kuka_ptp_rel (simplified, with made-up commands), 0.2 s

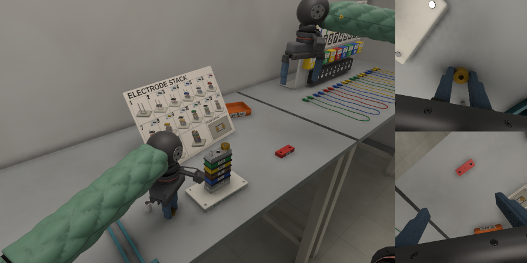R joints 117 33 -88 102 -64 101 -108, 683 -51 282, 0 0 -100, 0 100 0, 110. L joints 135 88 -127 136 96 -94 100, 486 440 16, 0 0 -100, -79 62 0, 24. Torso joints 478. Camera -14 489 561, 83 -22 -51, -26 -96 -2

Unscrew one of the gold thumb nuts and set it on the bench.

L: GRIP(40.4)
